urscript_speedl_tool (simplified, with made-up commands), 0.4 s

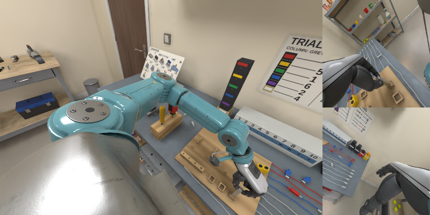R 501 179 -319, 0 100 0, 87 0 49, 96, tips 15 -12 123, 21 106 124, 4 106 125. L 273 488 142, 0 100 0, -70 0 72, 1, tips 15 -35 124, 16 -58 125, 6 -43 73. Base. Head 61 40. Camera 584, 0 65 76, 100 0 0

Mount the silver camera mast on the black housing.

right: speedl(in_tool([0.000, 0.000, 0.000, 0.00, 0.00, 0.00]), a=5)
right: rq_move(0)
right: set_thumb([0.000, 0.000, 0.000])
right: set_index([0.000, 0.000, 0.000])
right: set_middle([0.000, 0.000, 0.000])
left: speedl(in_tool([0.000, 0.000, -0.025, 0.00, 0.00, 0.00]), a=5)
left: rq_move(255)
left: set_thumb([0.000, -0.009, -0.003])
left: set_index([0.000, 0.009, -0.003])
left: set_middle([0.000, 0.000, -0.005])
set_base([0.000, 0.000, 0.000])
set_head([0.00, 0.00])
